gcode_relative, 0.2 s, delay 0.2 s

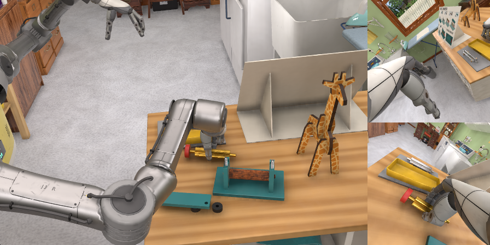R 690 18 23, -5 2 -100, 37 93 0, 22, tips 15 31 134, 25 69 135, 7 69 135, -11 47 60. L 490 464 266, 0 0 -100, -100 0 0, 104, tips 9 10 133, 25 -112 135, 6 -113 135, -11 -113 131. Camera 510 -903 758, 10 83 -55, 98 -17 -8

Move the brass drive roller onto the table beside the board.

T1 G91 G1 X0.0 Y0.5 Z-1.7 A0.0 B0.0 C0.0 S7.0
T1 M100 (thumb) -1.0 0.0 0.0
